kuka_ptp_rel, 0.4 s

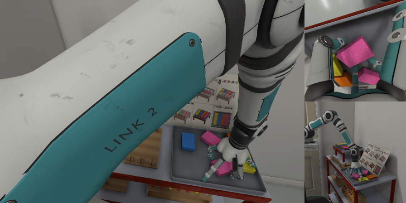R joints 41 54 94 -1 30 -71, 492 -373 33, 3 -4 -100, 86 52 1, 80, tips 0 -48 147, 112 -36 130, 28 39 147, -28 39 147, -108 -35 134. Torso joints 759. Base. Camera 99 -156 596, 76 20 -62, 29 -96 5

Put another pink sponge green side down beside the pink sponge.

PTP_REL {A1 -0.28, A2 0.02, A3 -0.01, A4 -0.03, A5 -0.01, A6 0.31}
GRIP(73.8)
SET_thumb({thumb_x 0.0, thumb_y 5.1, thumb_z -1.0})
SET_middle({middle_x -3.2, middle_y -3.1, middle_z -1.0})
SET_ring({ring_x 3.1, ring_y -4.1, ring_z -1.0})
SET_little({little_x -0.9, little_y 0.0, little_z -1.0})
